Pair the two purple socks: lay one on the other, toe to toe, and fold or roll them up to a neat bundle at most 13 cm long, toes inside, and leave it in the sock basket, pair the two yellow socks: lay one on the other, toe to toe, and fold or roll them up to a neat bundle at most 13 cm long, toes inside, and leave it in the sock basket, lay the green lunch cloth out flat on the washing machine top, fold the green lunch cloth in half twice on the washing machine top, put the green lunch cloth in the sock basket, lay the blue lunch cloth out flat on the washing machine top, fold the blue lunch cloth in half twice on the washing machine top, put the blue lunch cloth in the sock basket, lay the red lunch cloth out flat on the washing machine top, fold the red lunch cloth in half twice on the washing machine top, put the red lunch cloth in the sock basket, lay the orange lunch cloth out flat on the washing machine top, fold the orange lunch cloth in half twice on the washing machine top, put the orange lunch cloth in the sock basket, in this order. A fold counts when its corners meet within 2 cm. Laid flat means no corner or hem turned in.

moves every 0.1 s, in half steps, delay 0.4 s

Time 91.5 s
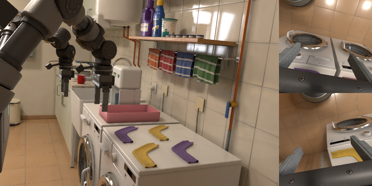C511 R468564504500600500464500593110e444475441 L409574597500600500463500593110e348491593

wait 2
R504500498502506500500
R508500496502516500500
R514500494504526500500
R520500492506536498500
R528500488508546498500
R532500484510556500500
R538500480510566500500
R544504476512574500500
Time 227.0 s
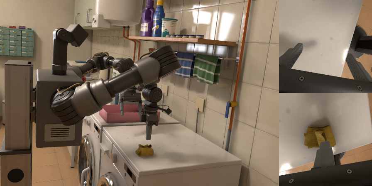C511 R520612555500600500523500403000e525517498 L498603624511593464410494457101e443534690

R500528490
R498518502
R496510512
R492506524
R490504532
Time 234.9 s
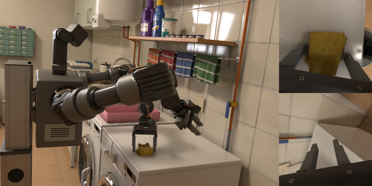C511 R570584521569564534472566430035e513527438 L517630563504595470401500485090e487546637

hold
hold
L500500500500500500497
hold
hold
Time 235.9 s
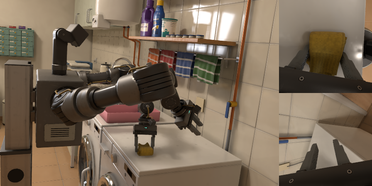C511 R570584521569564534472566430035e513527438 L517630563504595470401500485057e487546637

L498498502500500500490
L500500500500500500490
L500500500
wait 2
L500500500500500500490
L500500500500500500490
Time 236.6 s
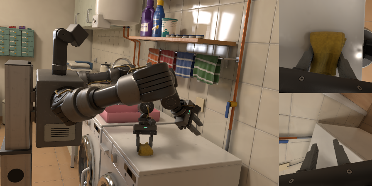C511 R570584521569564534472566430035e513527438 L517630563504595470401500485048e487546637

hold
hold
L500500500500500500490
L500500500500500500490
hold
hold
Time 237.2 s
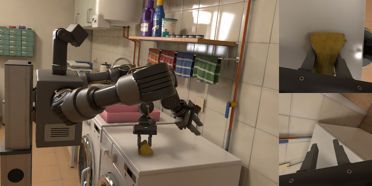C511 R570584521569564534472566430035e513527438 L517630563504595470401500486038e487546637

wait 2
L500492502
L500484504
L500472508500498500500
L500464512500496500500
L500456514500496500500
L500454516500496500497
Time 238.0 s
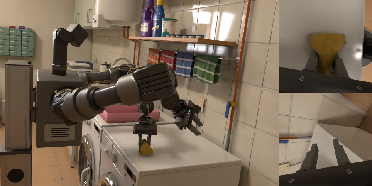C511 R570584521569564534472566430035e513527438 L517629563504595470401499486028e487546637

L500456520500494500496e484464520
L500462522500494500510
L500468526500492500503
L500474532500492500500
L500474544500488500500
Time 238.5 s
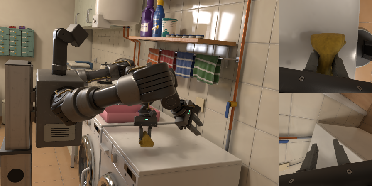C511 R570584521569564534472566431035e513527438 L517618567505595470402500482024e484538641

L500474554498484502500
L499474564498480502500
L499476572500478500500
L499476580500474500500
L499478586500472502500
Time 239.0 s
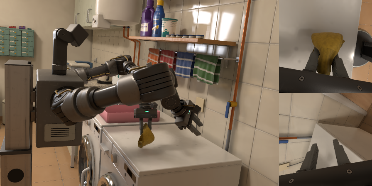C511 R570584521569564534472566431035e513527438 L517611576508595470404499472027e480533649

L499480592500470502500
L499480596500470502500
L499480600500468502500
L499482604500466502500e444490556
L499484604500466500500
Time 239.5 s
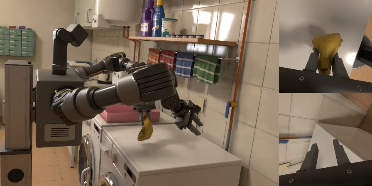C511 R570584521569564534472566431035e513527438 L517605597514595472413499451027e470531665

L501486606500466500500
L501490604500466502500
L503492604500466502500
L503494598502466500500
L503494596502468500500
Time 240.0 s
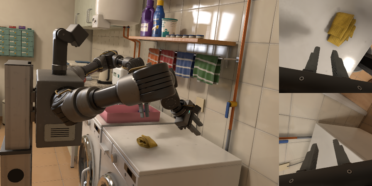C511 R570584521569564534472566431035e513527438 L517601623521595477430498428027e456530679

L503496596500468500500
L507500600500466500500
L509502606500464500500e468504520
L511502610500464500500e472502516
L511500612500462498500
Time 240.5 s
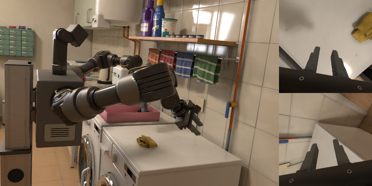C511 R570584521569564534472566431035e513527438 L517599648526595483454497411027e445532688

L511500614500462498500
L511502610500462500500
L513504606500464500500
L513504596502466500500
L513502586502468498500
